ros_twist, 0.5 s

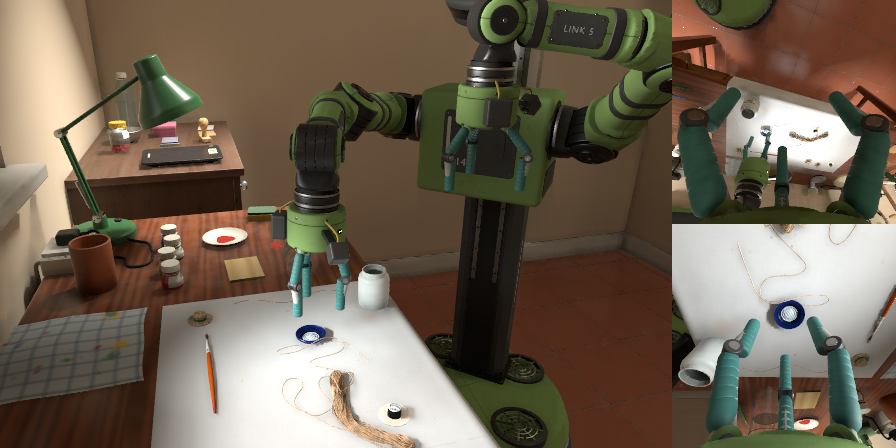R 643 -85 808, 7 0 -100, 99 -14 6, 62. L 467 96 968, 0 0 -100, 0 100 0, 102. Camera 1219 288 1202, -80 -47 -37, -50 86 0

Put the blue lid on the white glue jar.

right_twist: {linear: {x: 0.003, y: 0.001, z: -0.057}, angular: {x: -0.01, y: 0.00, z: 0.00}}
right_gripper: {position: 0.070}
left_twist: {linear: {x: 0.000, y: 0.000, z: 0.000}, angular: {x: 0.00, y: 0.00, z: 0.00}}
left_gripper: {position: 0.102}
